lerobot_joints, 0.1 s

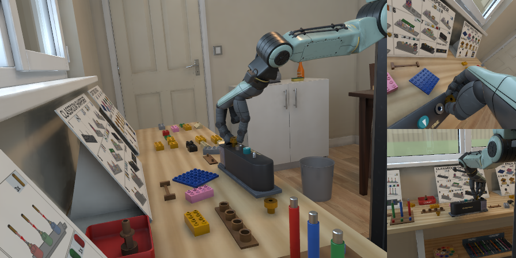R joints 9 -4 91 -34 -70 68, 487 -164 110, 1 0 -100, 34 -94 0, 16, tips 17 39 148, 31 73 149, 8 76 149, -14 52 67. Torso joints 808. Base. Camera 955 542 325, -42 -88 -21, -89 45 -9
{"j1.pos": 9.2, "j2.pos": -3.7, "j3.pos": 90.8, "j4.pos": -33.9, "j5.pos": -70.3, "j6.pos": 68.3, "grip.pos": 14, "thumb_x.pos": 16.9, "thumb_y.pos": 39.3, "thumb_z.pos": 148.2, "index_x.pos": 31.0, "index_y.pos": 72.5, "index_z.pos": 149.3, "middle_x.pos": 8.0, "middle_y.pos": 76.2, "middle_z.pos": 149.0, "ring_x.pos": -14.3, "ring_y.pos": 51.8, "ring_z.pos": 67.0, "t1.pos": 807.7, "forward.pos": 0.0, "left.pos": 0.0, "turn_left.pos": 0.0}

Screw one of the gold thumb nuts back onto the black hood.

{"j1.pos": 9.4, "j2.pos": -3.6, "j3.pos": 90.7, "j4.pos": -34.0, "j5.pos": -70.5, "j6.pos": 67.9, "grip.pos": 1, "thumb_x.pos": 26.0, "thumb_y.pos": 75.3, "thumb_z.pos": 133.2, "index_x.pos": 27.7, "index_y.pos": 55.3, "index_z.pos": 142.5, "middle_x.pos": 7.1, "middle_y.pos": 62.2, "middle_z.pos": 142.9, "ring_x.pos": -14.3, "ring_y.pos": 51.8, "ring_z.pos": 66.9, "t1.pos": 807.7, "forward.pos": 0.0, "left.pos": 0.0, "turn_left.pos": 0.0}
